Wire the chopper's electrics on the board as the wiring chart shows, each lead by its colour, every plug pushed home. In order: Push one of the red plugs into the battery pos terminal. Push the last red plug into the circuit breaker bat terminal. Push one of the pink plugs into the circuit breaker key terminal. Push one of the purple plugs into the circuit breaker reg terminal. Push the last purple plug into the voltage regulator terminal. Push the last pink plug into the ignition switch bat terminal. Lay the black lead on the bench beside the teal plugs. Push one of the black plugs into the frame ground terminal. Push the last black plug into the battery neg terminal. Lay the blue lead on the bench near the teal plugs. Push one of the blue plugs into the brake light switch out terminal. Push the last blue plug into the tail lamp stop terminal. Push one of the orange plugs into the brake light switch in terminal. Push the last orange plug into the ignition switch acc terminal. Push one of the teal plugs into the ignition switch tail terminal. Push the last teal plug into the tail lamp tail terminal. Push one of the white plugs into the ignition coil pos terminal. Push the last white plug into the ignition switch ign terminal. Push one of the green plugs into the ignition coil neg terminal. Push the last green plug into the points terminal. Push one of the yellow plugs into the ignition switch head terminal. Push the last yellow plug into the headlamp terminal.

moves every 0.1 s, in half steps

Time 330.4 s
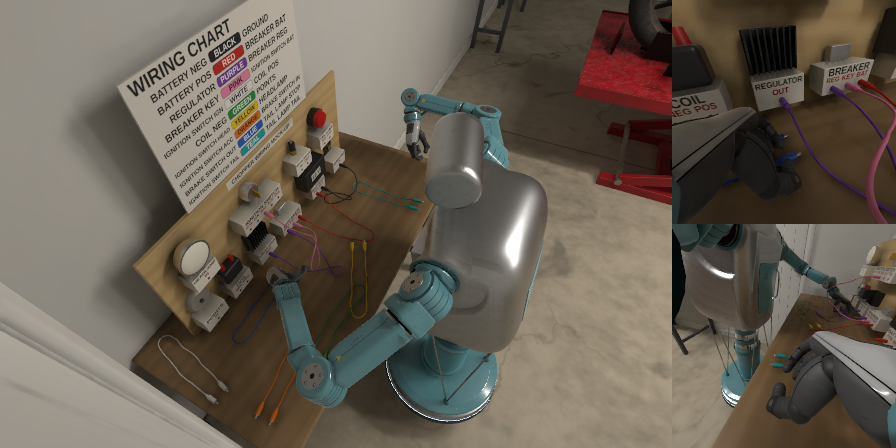C551 R566751531548582468444500417010t518529607i518565608m507543574e614715533 L442777421527582551588500453011t518471606i518435607m506456574e477725319

L499522502
L500518500
L500512500
L500508500
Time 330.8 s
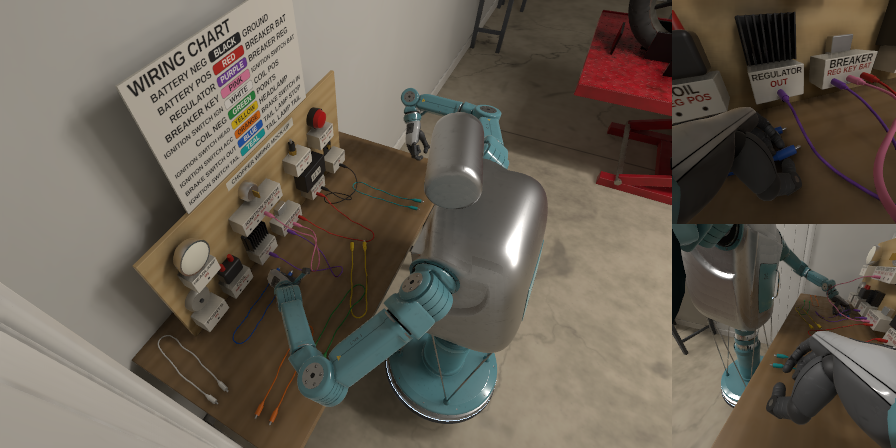C551 R566751531548582468444500417010t518529607i518565608m507543574e614715533 L442781421527582551588500453011t518471606i518435607m506456574e478727320

hold
Lm500500501
Li500500501
hold
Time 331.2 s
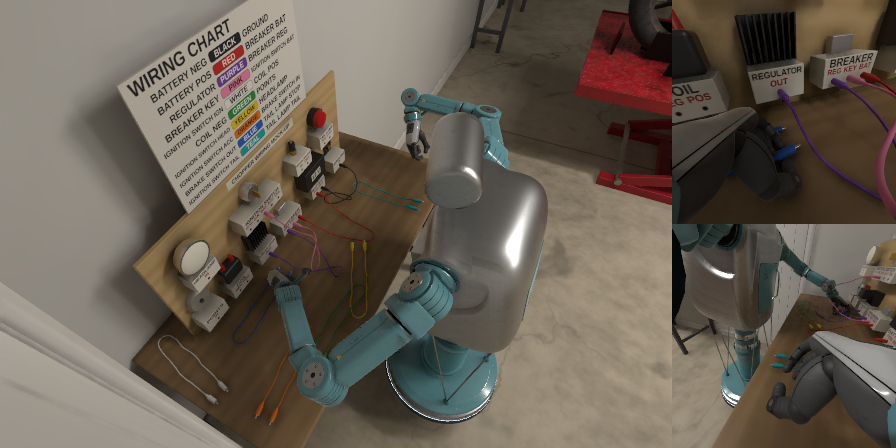C551 R566751531548582468444500417010t518529607i518565608m507543574e614715533 L442781421527582551588500453011t518471606i518435607m506457574e478727320

hold
hold
Lt499500501
Lt499496500i500504500
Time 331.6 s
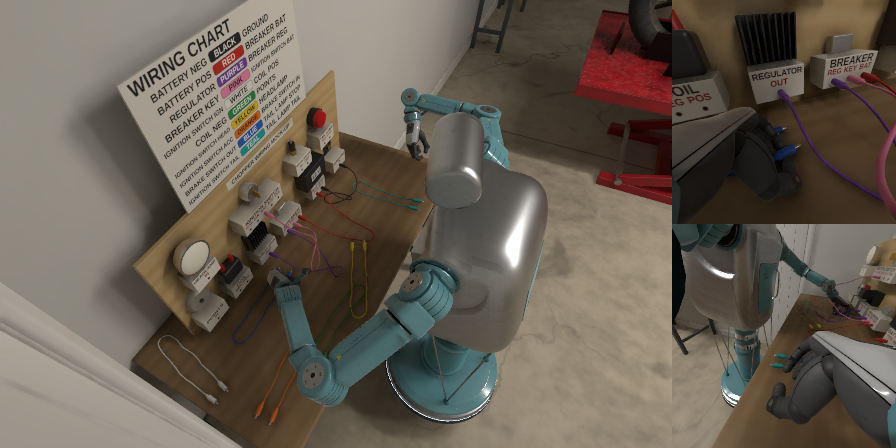C551 R566751531548582468444500417010t518529607i518565608m507543574e614715533 L441781421527582551588500453011t518471606i518435608m506457574e478727320

Lt500495500i500505500
hold
Lt500497500i501505500
Li501505500
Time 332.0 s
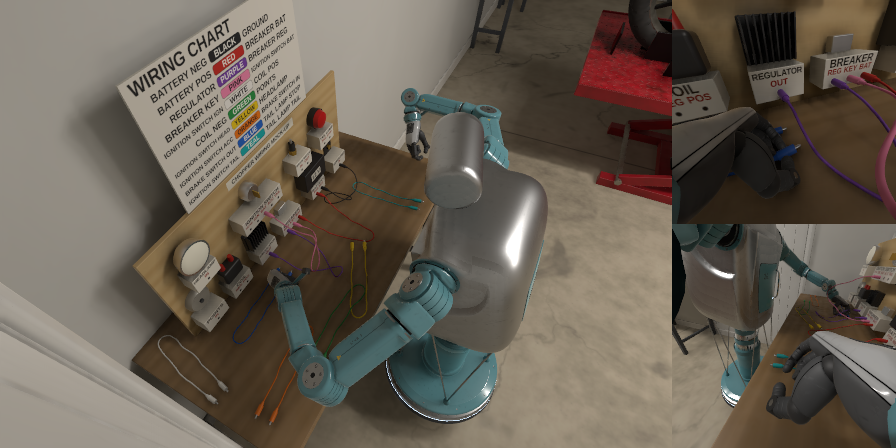C551 R566751531548582468444500417010t518529607i518565608m507543574e614715533 L441781421527582551588500453003t518467606i518440608m506457574e478727320

Li500499500
Lt500500499i500501499m500500499
Lt500498498i500504498m500500497
Lt500495497i501507497m500500497
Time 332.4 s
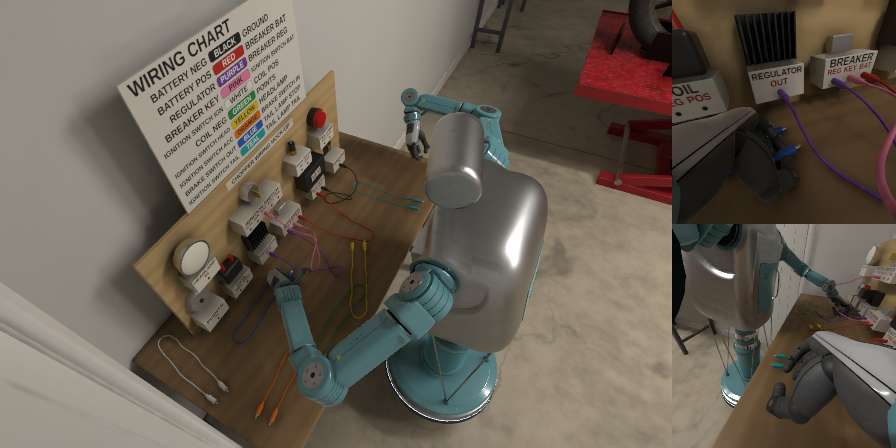C551 R566751531548582468444500417010t518529607i518565608m507543574e614715533 L441782422527582551588500453003t518467606i518442607m506456572e478727320

Lm500500497
Lt500494498i501506498m500500497
Lm500500497
Li501506498m500500497
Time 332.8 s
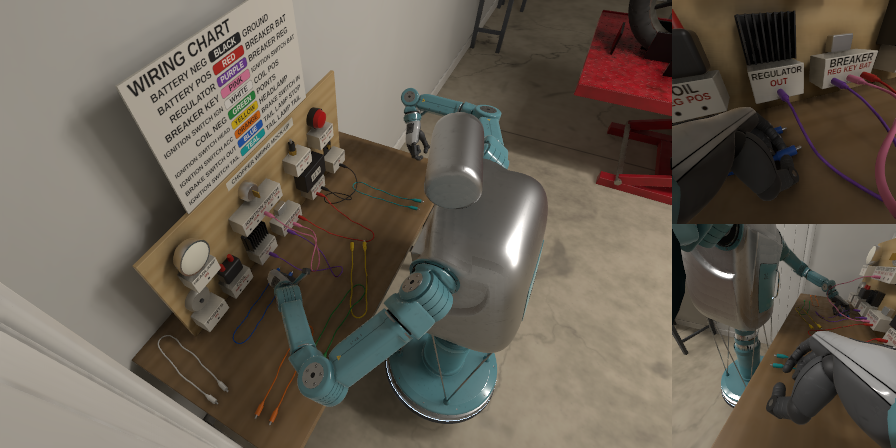C551 R566751531548582468444500417010t518529607i518565608m507543574e614715533 L441782421527582551588500453001t518466606i519443607m506456568e478727320

Lt500494497m500500497
hold
Lm500500497
hold
hold
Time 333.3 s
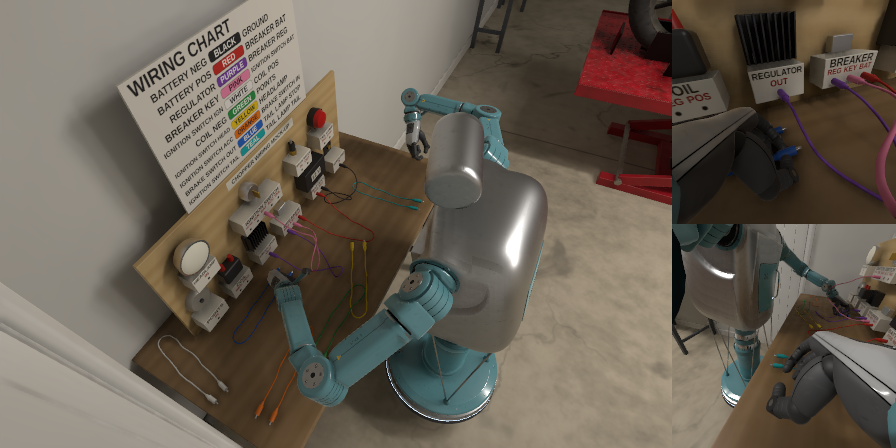C551 R566751531548582468444500417010t518529607i518565608m507543574e614715533 L441782421527582551588500453001t518465605i519443607m506456564e478727320

L499492494m500499499
L497480489
L491464476t501495498m500499499
L488456462500502500500t501497499i501504498
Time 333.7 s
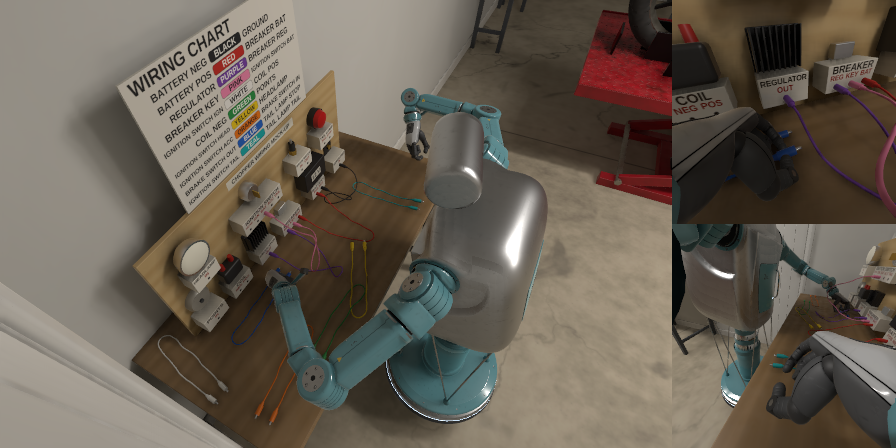C551 R566751531548582468444500417010t518529607i518565608m507543574e614715533 L440776418527582551588500453002t518465606i519443608m506455563e478724317

L483452444t501498500i501503499m500500501
L481450436500502500500
L486446439
L493440446498500496500t500497498i500503498m500500501
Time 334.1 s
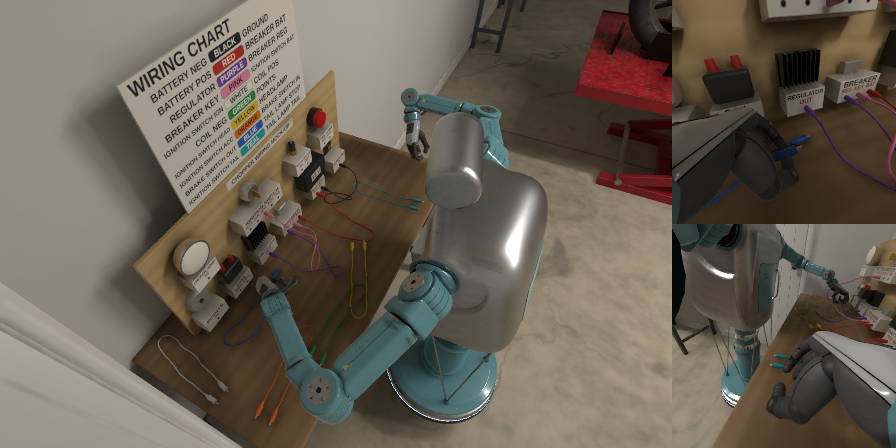C551 R566751531548582468444500417010t518529607i518565608m507543574e614715533 L437765405527582550588500452002t518466607i519443608m506455564e481715308

L496436450494496494500
L495432455495492492500
L496428457495492492500
L499424460493492493500
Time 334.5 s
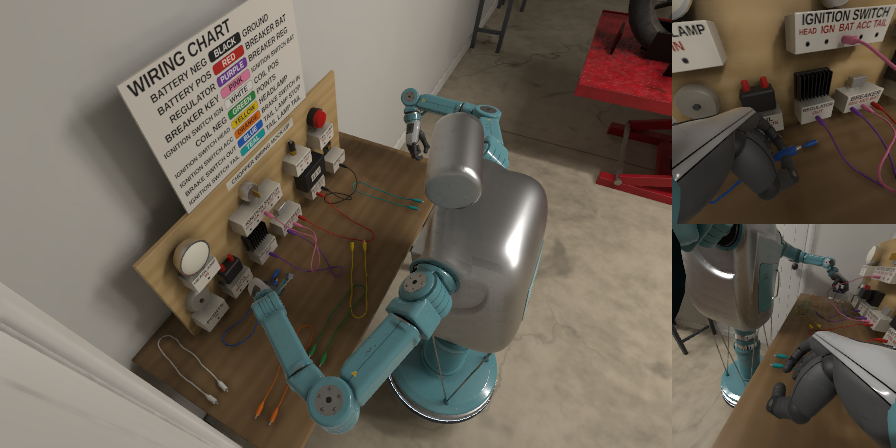C551 R566751531548582468444500417010t518529607i518565608m507543574e614715533 L437751395529582549590494457002t518466606i519443608m506455564e485707302

L502422463493492493500m500500501
L501420468493492493500
L500420469495492492500t501496498i501504498m500500499
L501420472495494492500t500498499i500503499m500500499
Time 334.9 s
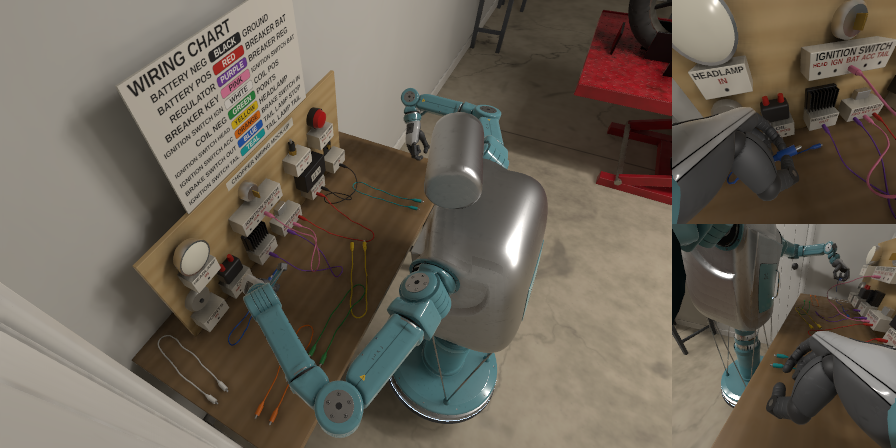C551 R566751531548582468444500417010t518529607i518565608m507543574e614715533 L437734388530583547592487463002t518466606i519443608m506455564e488701299

L501420475494494494500
L502420478493492493500t500497499m500500501
L504418482493492493500i501504498m500501500
L505418484495492492500t501496498i501505497m500500499
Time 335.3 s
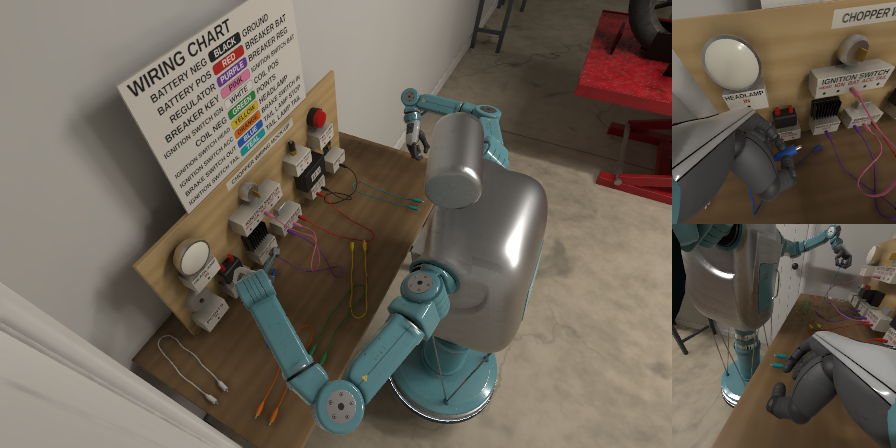C551 R566751531548582468444500417010t518529607i518565608m507543574e614715533 L438716384532584545593481469002t518466606i518443608m506456564e487699300

L508414486497490489500t501495498i501506497e478486520
L511412490500488486500t501496498i501505497
L512414491502486482500i501504498
L511420493503484480500
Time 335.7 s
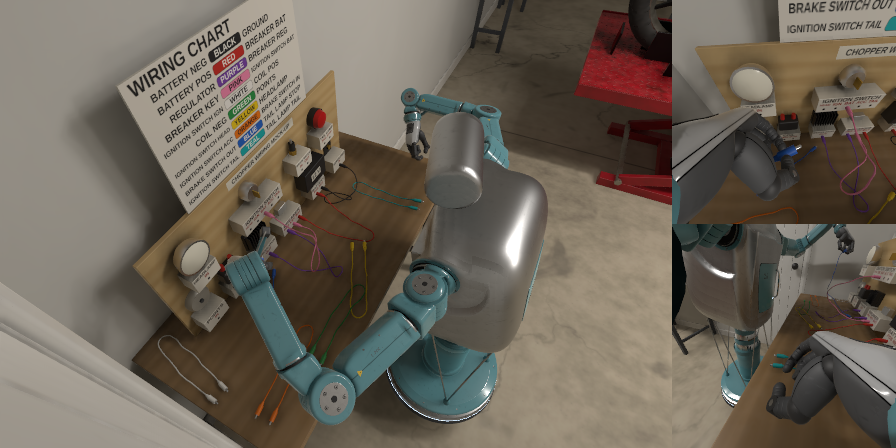C551 R566751531548582468444500417010t518529607i518565608m507543574e614715533 L440698382536580548593471478002t518466606i519443608m506455563e482696304

L510422495504484479500t501495498i501505498m500500499
L508420498504484479500t500496498i500504498
L510420499504484479500e475464536
L512418500503484480500i501504498
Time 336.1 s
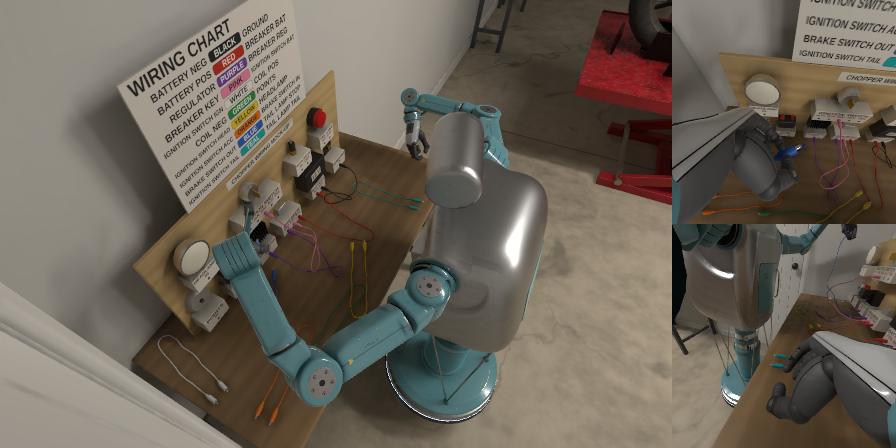C551 R566751531548582468444500417010t518529607i518565608m507543574e614714533 L442681381542572556590457488002t518466606i518443608m506455563e476691312

Re499500502 L514418500504484482500e485450535
L517418503505484480500t501497499i501503498m500500501e493444531
L516418505504484479500e499436528
L516418508504484482500e504434528
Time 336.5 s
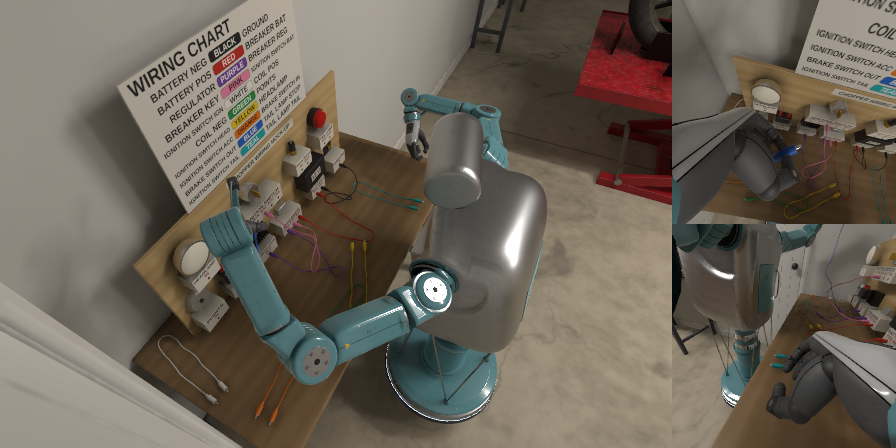C551 R566751531548582468444500417010t518529607i518565608m507543574e614715533 L446662382545564563583445497002t518466606i519443608m506455563e474679319

L520420510504486482500t500498499i500503499m500500501e514430523
L520424513504486482500t500497499e522428518
L519426514503486483500t500498499e527428517
L520436513504486486500t501497499i501504498e527436517
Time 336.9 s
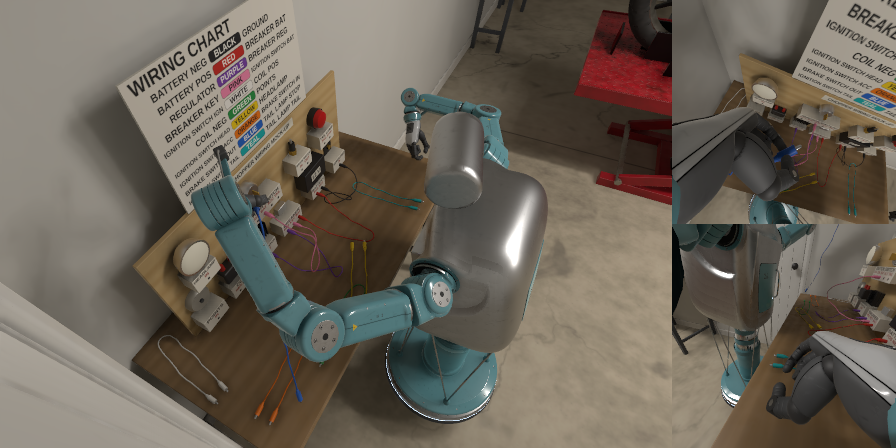C551 R566751531548582468444500417010t518529607i518565608m507543574e614714533 L450646385546556569575434504002t518466606i518443608m506455564e478664323

L515450510503488488500t501496498m500500499e525450516
L507464507503492492500t501497499
L503480502502496497500t500498499i500503498e510480506
L502494501m500500501
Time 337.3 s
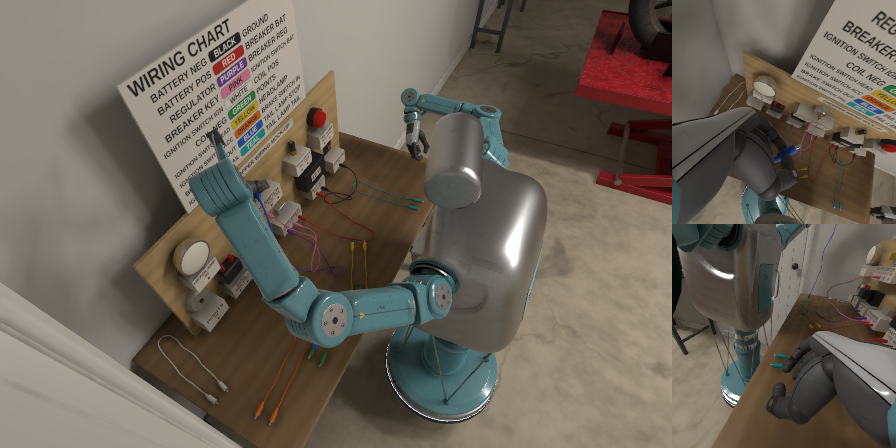C551 R566751531548582468444500417010t518529607i518565608m507543574e614715533 L452640386545553572572431506002t518466606i518443608m506455563e482656326

L500500500
hold
hold
hold
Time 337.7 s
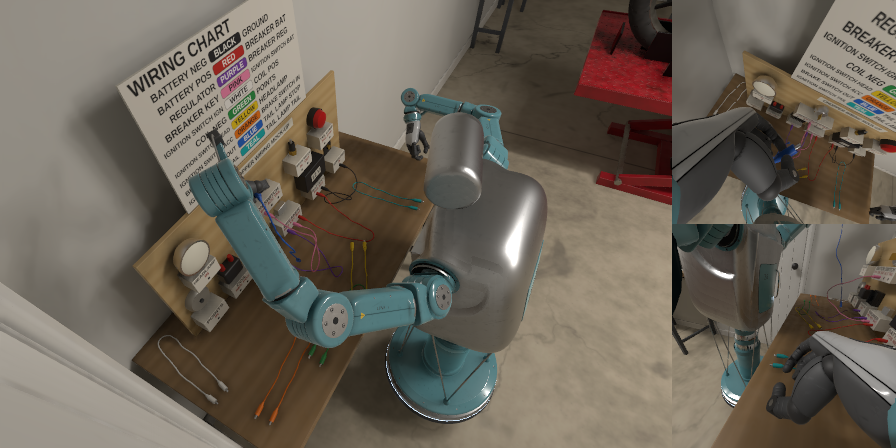C551 R566751531548582468444500417010t518529607i518565608m507543574e614715533 L452640386545553572572431506002t518466606i518443608m506455564e482656326

hold
hold
hold
hold
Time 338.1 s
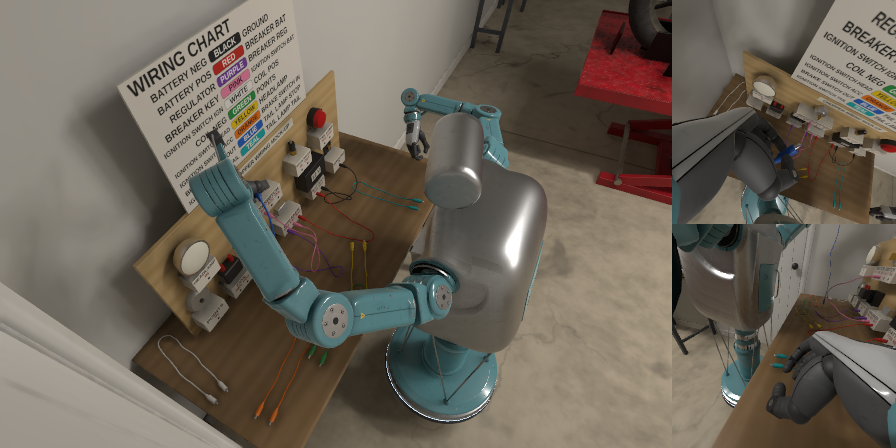C551 R566751531548582468444500417010t518529607i518565608m507543574e614715533 L452640386545553572572431506002t518466606i518443608m506455564e482656326

hold
hold
hold
hold
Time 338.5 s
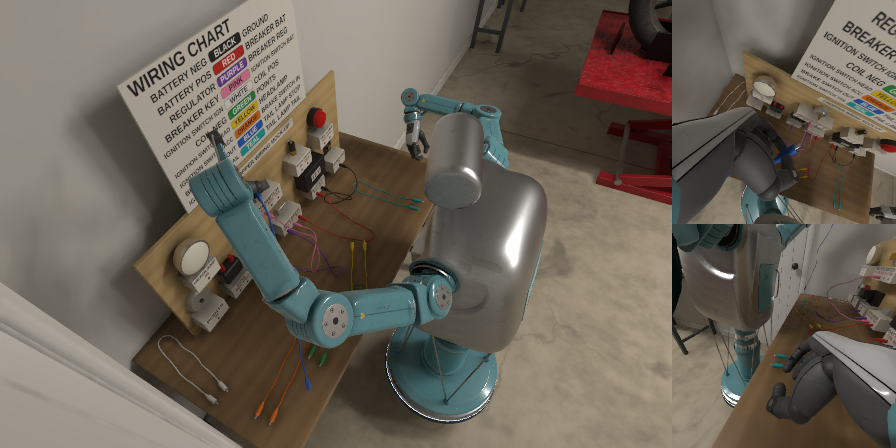C551 R566751531548582468444500417010t518529607i518565608m507543574e614715533 L452640386545553572572431506002t518466606i518443607m506455564e482656326

hold
hold
hold
hold
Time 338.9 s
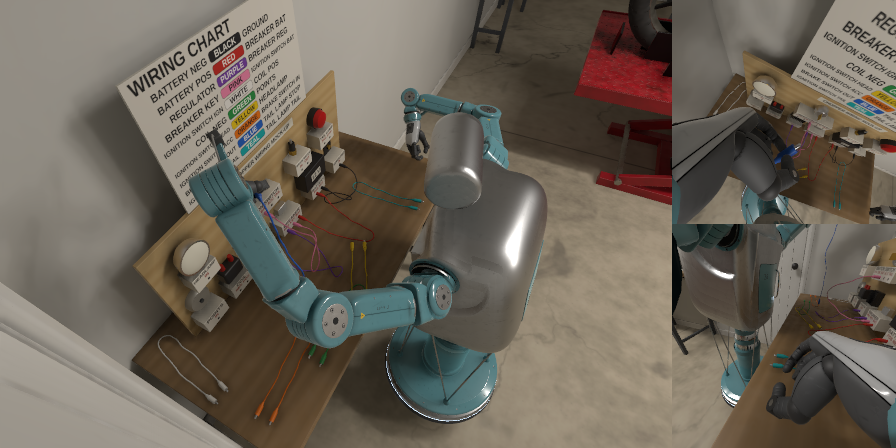C551 R566751531548582468444500417010t518529607i518565608m507543574e614715533 L452640386545553572572431506002t518466606i518443608m506455564e482656326

hold
hold
hold
hold
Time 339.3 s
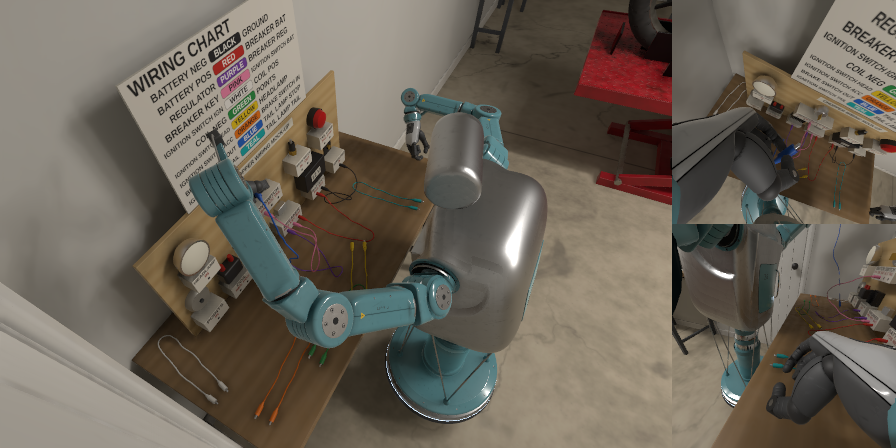C551 R566751531548582468444500417010t518529607i518565608m507543574e614715533 L452640386545553572572431506002t518466606i518443608m506455564e482656326

hold
hold
hold
hold
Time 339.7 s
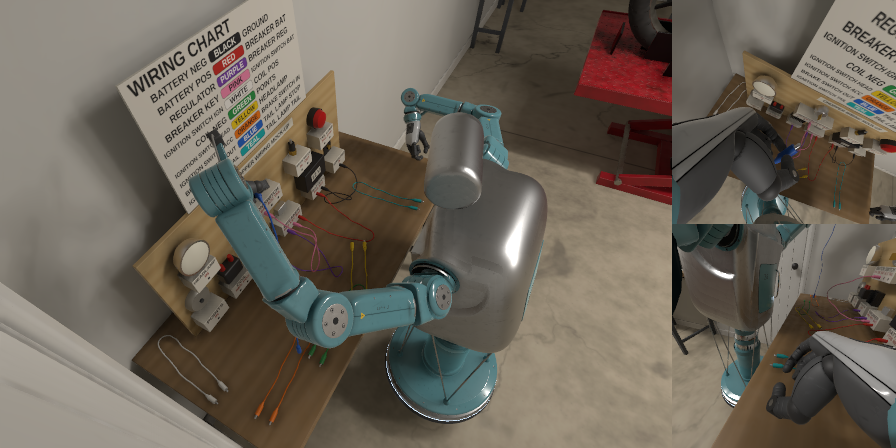C551 R566751531548582468444500417010t518529607i518565608m507543574e614715533 L452640386545553572572431506002t518466606i518443608m506455564e482656326

hold
hold
hold
hold
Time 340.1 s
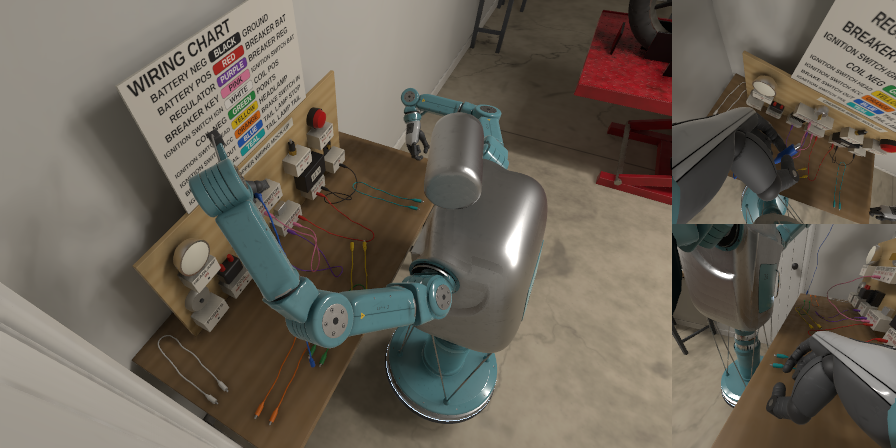C551 R566751531548582468444500417010t518529607i518565608m507543574e614715533 L452640386545553572572431506002t518466606i518443608m506455564e482656326

hold
hold
hold
hold
